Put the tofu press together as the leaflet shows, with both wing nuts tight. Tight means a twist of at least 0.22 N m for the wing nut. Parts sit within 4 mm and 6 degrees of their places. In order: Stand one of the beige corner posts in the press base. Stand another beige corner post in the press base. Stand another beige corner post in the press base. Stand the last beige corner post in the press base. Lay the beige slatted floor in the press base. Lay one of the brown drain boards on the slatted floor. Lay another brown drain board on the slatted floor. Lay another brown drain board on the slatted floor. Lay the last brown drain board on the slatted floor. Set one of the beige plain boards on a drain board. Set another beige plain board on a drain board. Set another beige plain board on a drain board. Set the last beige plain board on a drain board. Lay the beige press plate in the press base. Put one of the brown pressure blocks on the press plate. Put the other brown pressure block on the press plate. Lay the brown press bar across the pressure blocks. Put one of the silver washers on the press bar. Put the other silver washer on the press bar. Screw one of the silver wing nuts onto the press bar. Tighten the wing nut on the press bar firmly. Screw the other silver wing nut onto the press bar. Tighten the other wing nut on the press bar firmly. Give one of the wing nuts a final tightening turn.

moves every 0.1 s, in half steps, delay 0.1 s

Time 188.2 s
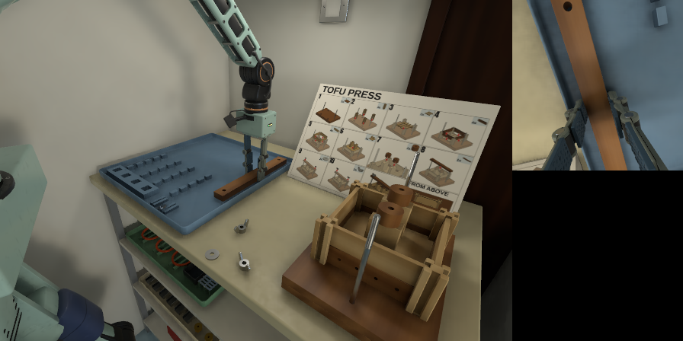C527 R501586418501600499423501564033e454458371

R498436500
R498458500
R500488500
hold
hold
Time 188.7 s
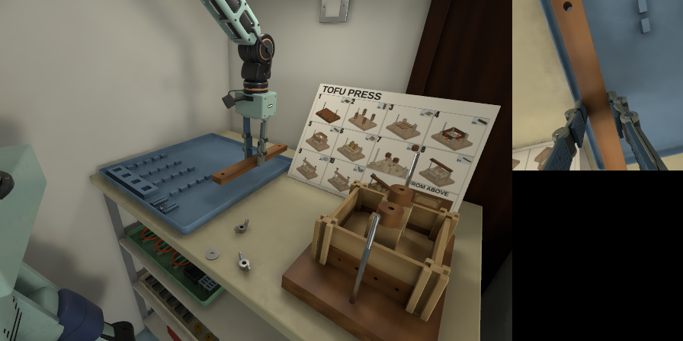C527 R500574418501600499423501564033e451452368

R502470496
R508440492
R517420477
R526416461
R539422448
